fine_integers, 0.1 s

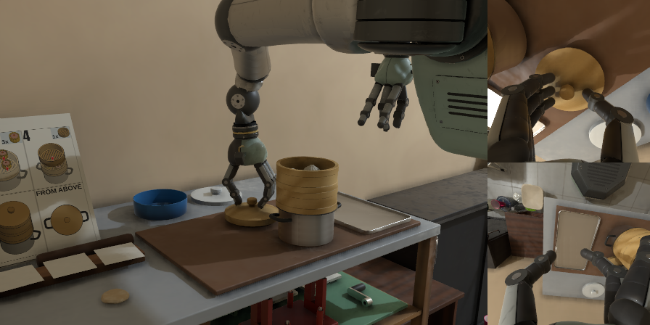R 445 -242 246, 0 0 -100, -22 97 0, 38, tips 0 -29 145, 23 103 129, 0 27 147, -23 103 129. L 628 22 64, -7 -5 -100, 78 61 -9, 43, tips 0 31 145, 23 -30 146, 0 -30 146, -23 -30 147. Base. Camera -270 704 432, 78 -58 -24, -59 -81 1
44462,-24248,24617,3520,-31177,-50,3818,0,-2920,14496,2303,10258,12906,0,2668,14682,-2303,10266,12918,62766,2176,6394,-13569,-27854,1210,4296,0,3099,14491,2303,-2955,14647,0,-2968,14642,-2303,-2955,14673,0,0,0

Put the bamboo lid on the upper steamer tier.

44465,-24253,24616,3520,-31176,-52,3847,0,-2902,14494,2303,10243,12947,0,2676,14679,-2303,10198,12959,62763,2160,6397,-13571,-27852,1223,3628,0,2599,14491,2303,-2455,14647,0,-2468,14642,-2303,-2455,14673,5,1,1
